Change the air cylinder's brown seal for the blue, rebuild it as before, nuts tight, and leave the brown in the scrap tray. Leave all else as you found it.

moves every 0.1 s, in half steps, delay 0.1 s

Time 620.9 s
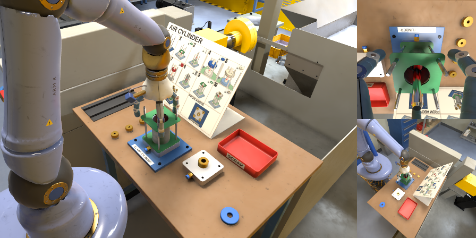C539 R488630403500600500481500598118t500432648i558534648m443533647e451525344

Ri498499500
Rt500501500m503499500
Rt500501500m502499500
Rt500501500i499499500
Rt500501500i499499500m502498500
Rt500501500i499499500m503498500
Rt500501500i499499500m503498500
Rt500501500i499499500m504497501
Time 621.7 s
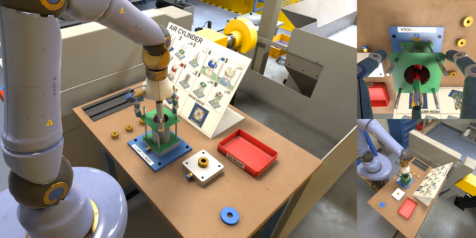C539 R488630403500600500481500598112t500435647i556532647m446531648e451525344

Rt500501500i499499500
Rt500501500
R500496498t500501500i499499500m504498501
R500494498t500501500m503499500
R500494500i499500500
R500494500t500501500m502500500
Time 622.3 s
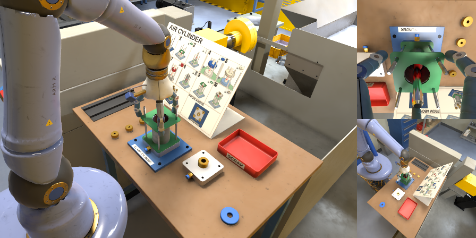C539 R489629403500600500481500598111t500436647i555532647m446531648e451525344

R500494500i499500500
R500494502t500501500i499499500
R500496502m502499500
R500498500t500501500i499499500m501499500
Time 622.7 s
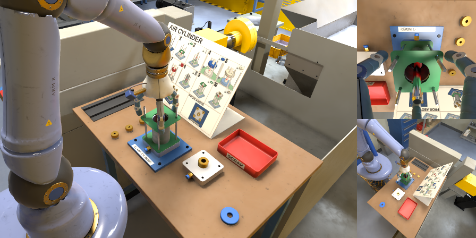C539 R489628403500600500481500598109t500437647i554531647m446531648e451525344

Rm501498500
Rm500498500
Rt500501500i499500500
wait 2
R498496498i499499500m501500500
R498494498t500501500m501501500
R500492500
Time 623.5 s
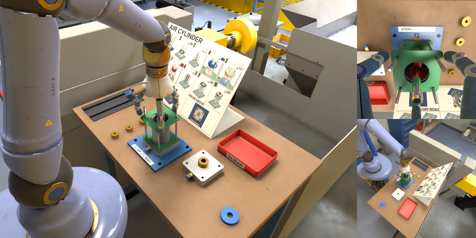C539 R488627403500600500481500598108t500438647i553531647m445531647e450525343

R500492500m502501500
R500494500m501500500
R500496500m501499500
hold
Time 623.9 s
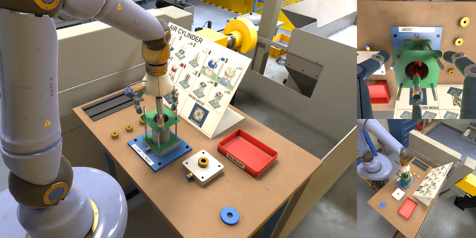C539 R488626403500600500481500598107t500439647i553530647m447532647e450524343

Rt500501500m501498500
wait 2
Rm501499500
hold
Rt500501499
hold
Rt500496499i503502499m496503499
Rt500492500i506503499m493504499
hold
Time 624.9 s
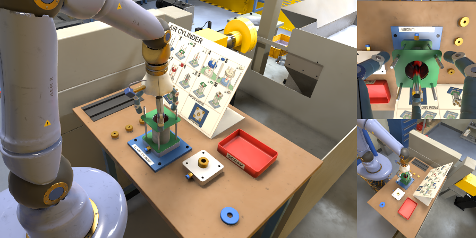C539 R488626403500600500481500598111t500436646i555532647m445532647e450524343

Ri503502500
Rm499501500
hold
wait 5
R500504500
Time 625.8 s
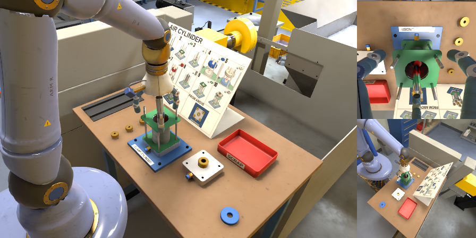C539 R488626403500600500481500598119t500432647i558534647m442534646e450524343

R500508500
R500512500
R500514500
R500512502
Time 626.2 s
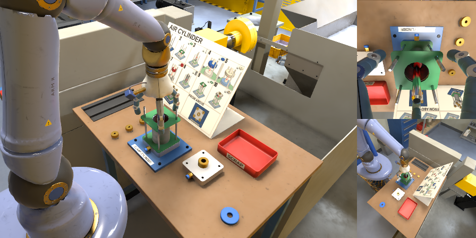C539 R488628403500600500481500598119t500432647i558534647m442534646e451525344

R500510502
hold
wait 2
Rt500506501i495497501m505497501
hold
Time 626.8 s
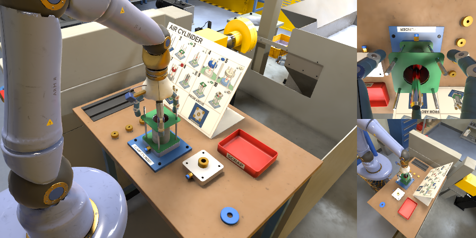C539 R488630404500600500481500598119t500433647i558534647m442534646e451525345

Rm505497501
Rt500503500i497498500m503498500
Rm503498500
Ri497499500m503498500
Ri496498500m504498500
Rm504497500
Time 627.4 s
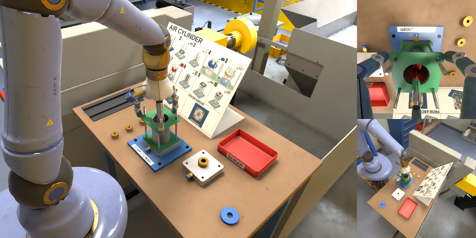C539 R488630404500600500481500598107t500438647i553531647m447531647e451525345

Ri495497500m505497500
Rm506496500
Ri494496501
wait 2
R500496500
R500494500
R500492500
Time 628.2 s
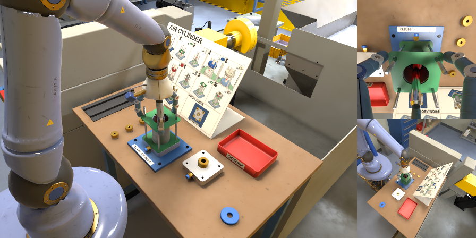C539 R489629404500600500481500598107t500437647i552530647m447530647e451525345

R502492500
R502492500
R500494498
R500494498
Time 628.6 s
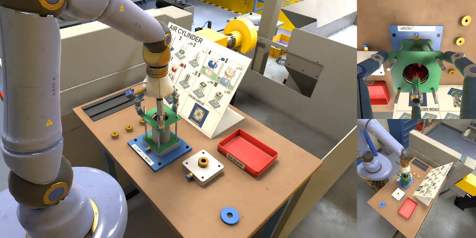C539 R489628404500600500481500598106t500437647i552530647m447529647e451525344

R500494498
hold
hold
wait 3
R500494500
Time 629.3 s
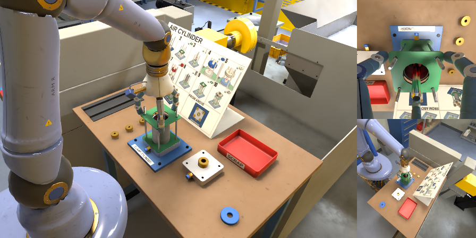C539 R489627404500600500481500598106t500437647i552530647m447530647e451525344

R498492500
R498490500
R500490500
R500492500
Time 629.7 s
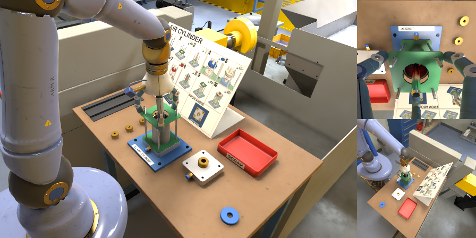C539 R489625404500600500481500598106t500437647i552530648m447530647e450524343

R500492498
R500492500
R500492500
R500492500
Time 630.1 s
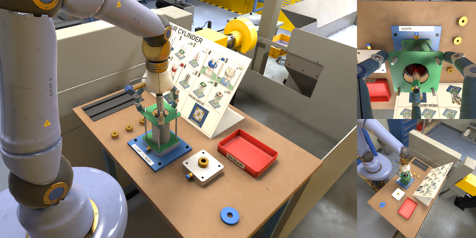C539 R489624404500600500481500598106t500437647i552530648m447530647e450524343

R500492500
R500492500
R500492500
hold
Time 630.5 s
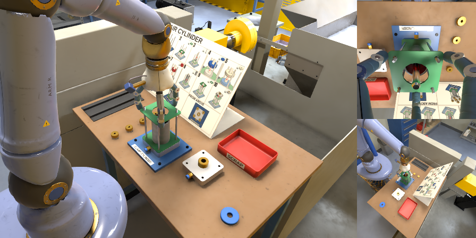C539 R489622404500600500481500598106t500437647i552530648m448529647e449524342

hold
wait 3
R502490498
R502480498
R500474498
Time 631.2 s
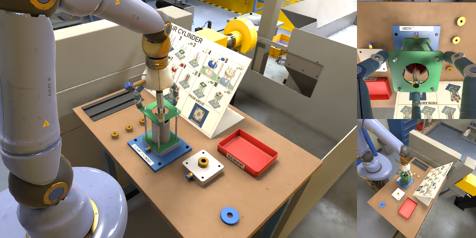C539 R489621404500600500481500598106t500437647i552530648m448529647e449524341

R500472498
R500468498
R500462500
R497460506
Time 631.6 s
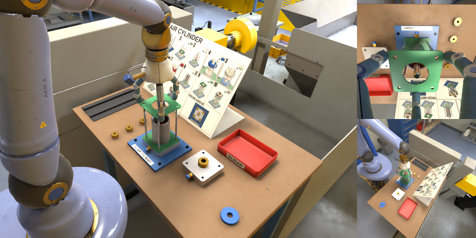C539 R489614403500600500481500598106t500437647i552530648m448529647e447523339

R491464511
R478480520
R467494529
R460502532
